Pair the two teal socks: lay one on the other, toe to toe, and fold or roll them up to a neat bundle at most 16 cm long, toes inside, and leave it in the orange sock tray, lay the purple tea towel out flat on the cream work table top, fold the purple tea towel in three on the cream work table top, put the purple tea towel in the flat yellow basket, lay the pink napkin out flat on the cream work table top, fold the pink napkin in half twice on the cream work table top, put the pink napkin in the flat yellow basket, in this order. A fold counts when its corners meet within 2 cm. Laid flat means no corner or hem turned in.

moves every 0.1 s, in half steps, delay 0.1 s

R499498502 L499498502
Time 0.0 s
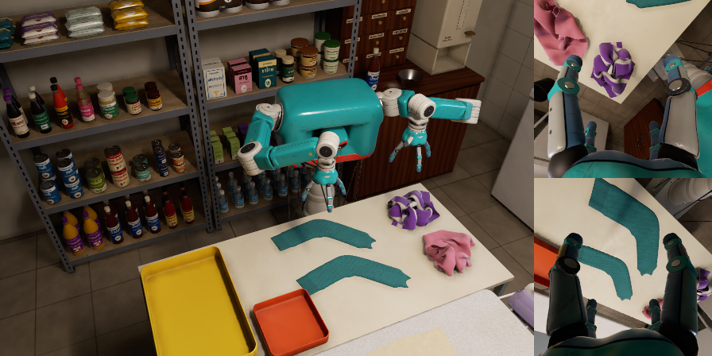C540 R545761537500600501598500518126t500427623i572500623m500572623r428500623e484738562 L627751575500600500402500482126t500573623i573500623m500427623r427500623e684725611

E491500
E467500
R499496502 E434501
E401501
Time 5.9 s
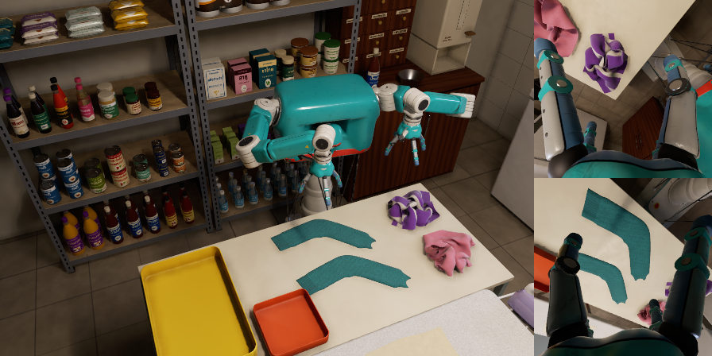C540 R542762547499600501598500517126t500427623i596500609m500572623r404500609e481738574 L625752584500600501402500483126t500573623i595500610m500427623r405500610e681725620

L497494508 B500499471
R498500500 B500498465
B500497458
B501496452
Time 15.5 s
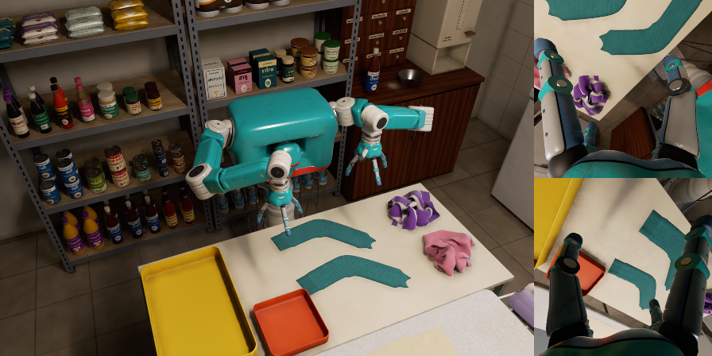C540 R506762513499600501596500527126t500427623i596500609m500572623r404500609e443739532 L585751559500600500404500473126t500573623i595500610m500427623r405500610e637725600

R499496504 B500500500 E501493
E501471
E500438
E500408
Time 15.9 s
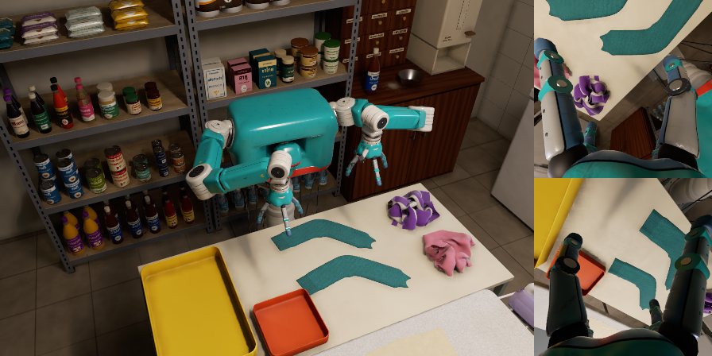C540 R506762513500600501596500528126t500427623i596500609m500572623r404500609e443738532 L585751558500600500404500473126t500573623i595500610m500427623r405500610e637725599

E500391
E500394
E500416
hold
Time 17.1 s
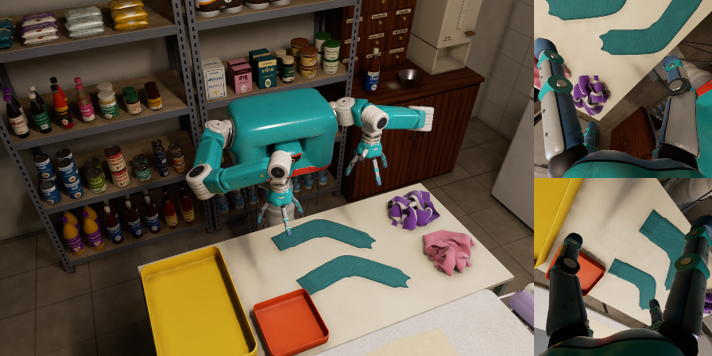C540 R506762513500600501596500528126t500428623i596500609m500572623r404500609e444738532 L585751559500600500404500473126t500572623i595500610m500428623r405500610e637725600

R535528485498494499500t500512500m500489500e520482502 L524532440498514499500t500488500m500511500e494490498
R543534481498492499500t500509499m500490499e529482502 L527538427498518501500t500491500i502500498m500511500e490488493
R546538478498492499500t500506500m500490500e537490502 L527544422496520501500t500494500m500511500
R545542475498492499500t500505500m500489500 L526548424496522501500t500495500m500511500
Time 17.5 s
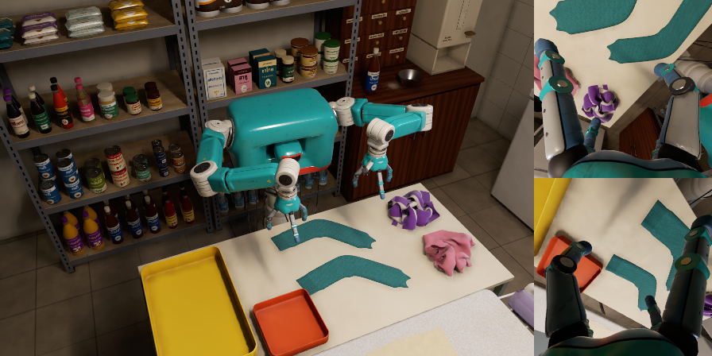C540 R513768510499600500595500532105t500441623i596500609m500559623r404500609e448735532 L589758547500600500402500482105t500559624i594500610m500440623r405500610e636723599

R543546475498490499500t500505500m500488500 L525554428496522499500t500495500m500511500
R540546476499490498500t500506500m500489500 L522552429496520499500t500494500m500511500
R537546480499492498500t500508500m500489500 L521550435496520501500t500493500m500511500
R534546483498492499500t500508500m500488500 L522552440496520501500t500492500m500512500
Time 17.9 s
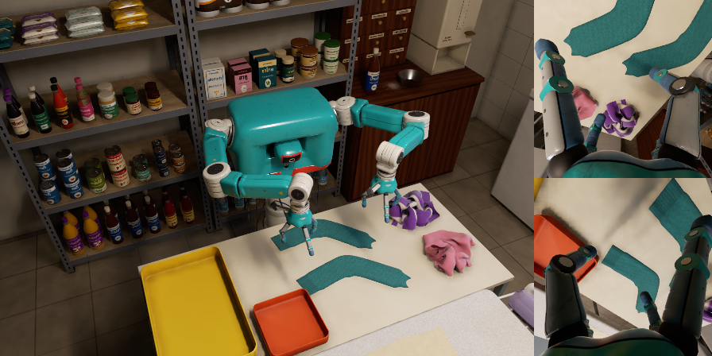C540 R524779503500600500592500539082t500449623i596500609m500544623r404500609e459739533 L595771528499600497400499500082t500551624i594500611m500455624r405500610e631731591

R532546484498490499500t500508500m500488500 L523554442494522498500t500492500m500512500
R528544483498490499500t500507500m500495500 L520554445494522498500t500492500m500505500r499500499
R523544484496492499500t500511500m500494500 L517554449496520501500t500490500m500506500
R521542485496492499500t500512500 L515554454496520501500t500488500
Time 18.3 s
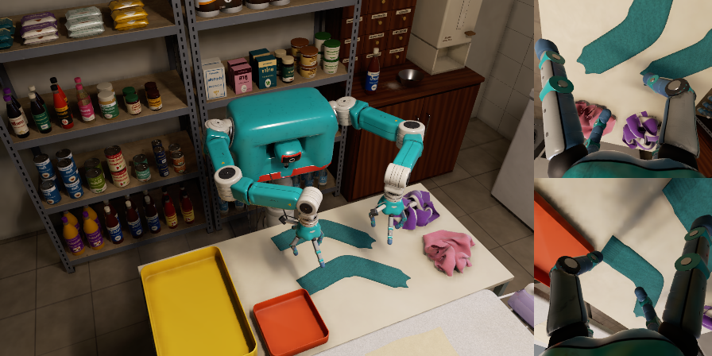C540 R530790499500600499589500545062t500459623i596500609m500534624r404500609e467744535 L600784515499600495401500516061t500541624i594500611m500466624r405500610e625738585

R516544488498490499500t500503499m500493498 L516556459496522499500t500496499i502500498m500508498
R512544489498490499500t500512496i498500501m500479492r502500501 L516558461496522499500t500486496i500500499m500522492r501500500
R505546489t500504499i500500499m500495499r500500499 L512558464496520501500t500496499i502500498m500505499r498500498
R503548490500498500500t500512497i499500501m500488496r501500501 L511558468496516501500t500488497i501500499m500511496r499500499
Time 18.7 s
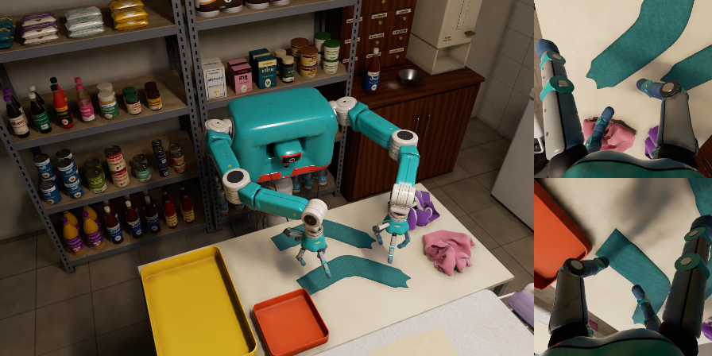C540 R533799496501600498586501551043t500468622i595500610m500524621r405500610e471748536 L603795507498600493405500530041t500531622i593500611m500476621r407500611e620743581

R502550492t500498502i503500497m500511504r497500497 L510558472498510499500t500503502i503500497m500489504r497500497
R502548492m500510503 L509560476m500490503r497500497
R500544494 L507558481
R502538494i502500498r498500498 L506554485
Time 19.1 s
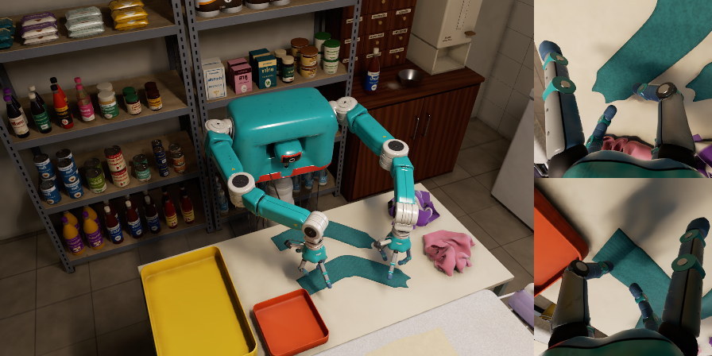C540 R534812494501600498586500551042t500471623i593500611m500527623r407500611e475755538 L605811500496600492407500538041t500529623i592500612m500474623r408500612e608752576

R502530499i502500498r498500498 L505540491
R500520500i502500498r498500498 L502526494e469518491
R500508500i502500498r498500498 L501512498
Ri502500498r498500498
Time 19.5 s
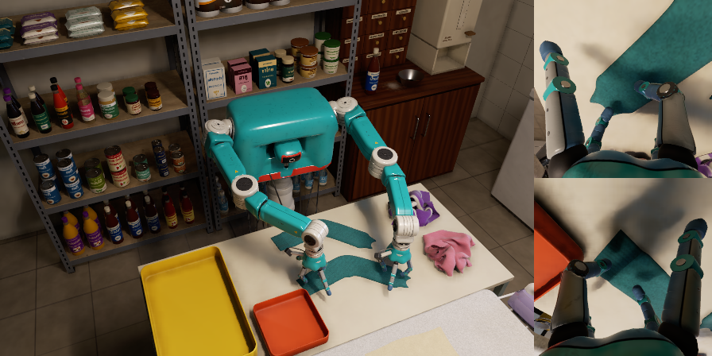C540 R534818493501600498586501551045t500470623i592500612m500529623r408500612e477758539 L606819497497600492407500538045t500530623i592500612m500471623r408500612e601756573

R501494502i502500498r498500498
hold
hold
Ri504500497r496500497
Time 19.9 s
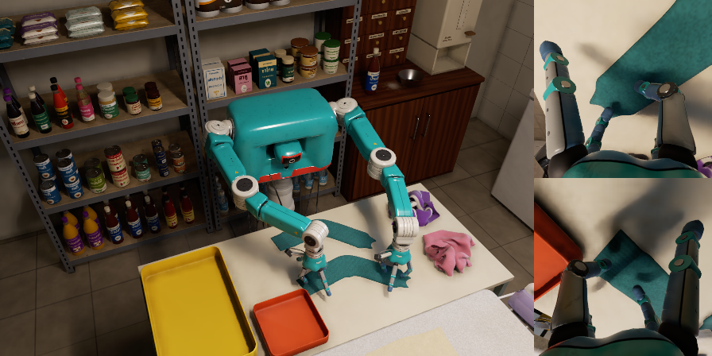C540 R534818493501600498586501551045t500470623i590500614m500529623r410500614e477758539 L606819497497600492407500538045t500530623i592500612m500471623r408500612e601756573

R499496504 L499496504
R497494503 L497494503
Ri503500497r497500497
R499496502i503500497r497500497
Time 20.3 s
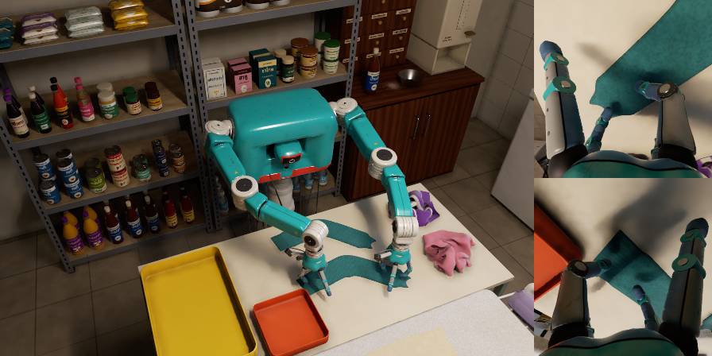C540 R534818493501600498586501551045t500470623i593500611m500529623r407500611e476758539 L606819497497600492407500537045t500530623i592500612m500471623r408500612e602756573

Ri503500497r497500497
hold
R499498502
R499502502 L499500502
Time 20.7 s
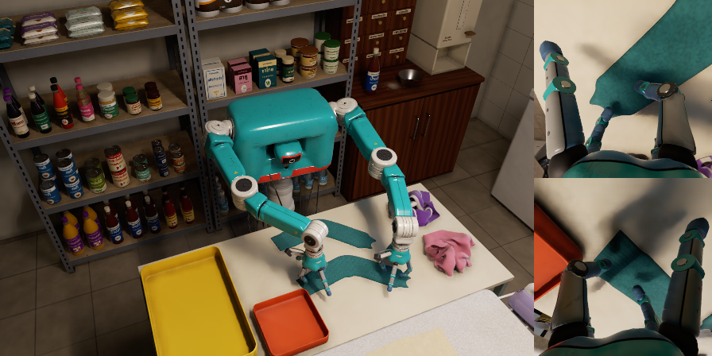C540 R534818493501600498586501551045t500470623i593500611m500529623r407500611e476758539 L606819497497600492407500537045t500530623i592500612m500471623r408500612e602756573

R499506502 L499504502
R499510502 L499506502
R498510501 L499508502
R497510503 L499508504
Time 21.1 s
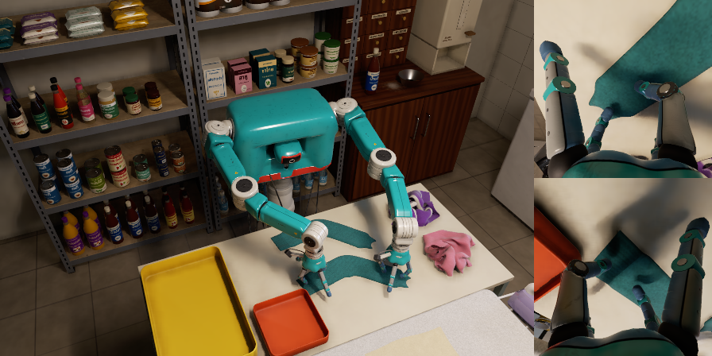C540 R534820493501600498586500551045t500470623i593500611m500529623r407500611e477759539 L606820497497600492407500538045t500530623i592500612m500471623r408500612e601757573

R499508502 L499506504
R499506502 L501504502
R499502502 L499502502
hold
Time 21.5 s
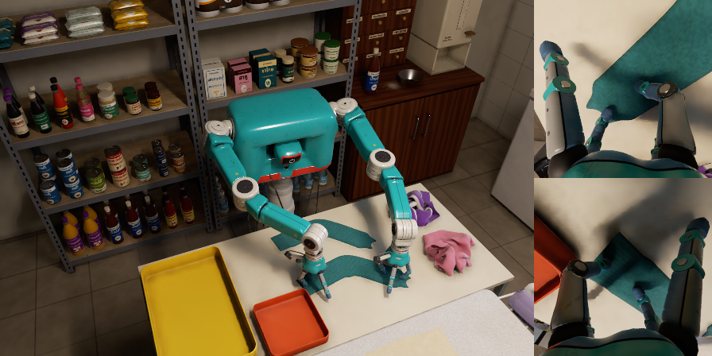C540 R534822494501600498586501551045t500470623i593500611m500529623r407500611e477760540 L606822497497600492407500538045t500530623i592500612m500471623r408500612e600758573

hold
hold
hold
hold
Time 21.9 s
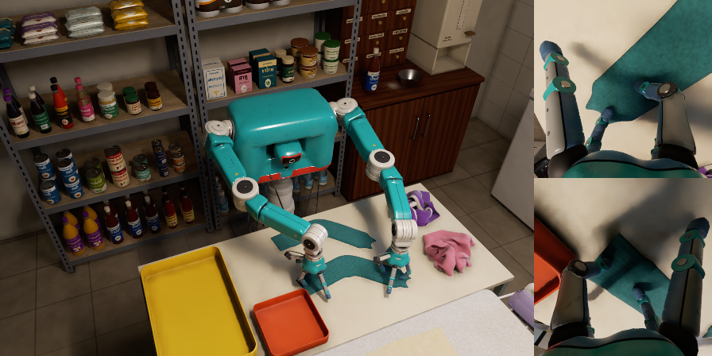C540 R534822493501600498586501551045t500470623i593500611m500529623r407500611e477761540 L606822497497600492407500538045t500530623i592500612m500471623r408500612e600758573

hold
hold
R499500502
L499498502
